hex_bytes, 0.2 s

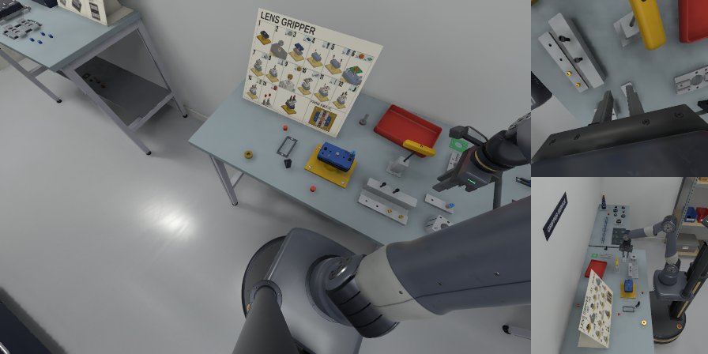R 495 505 227, -1 100 1, 64 0 76, 26. Base. Head 30 64. Camera 611, 0 90 44, 100 0 0

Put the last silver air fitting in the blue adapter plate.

5E18748847F27F7800C3F800800800800800
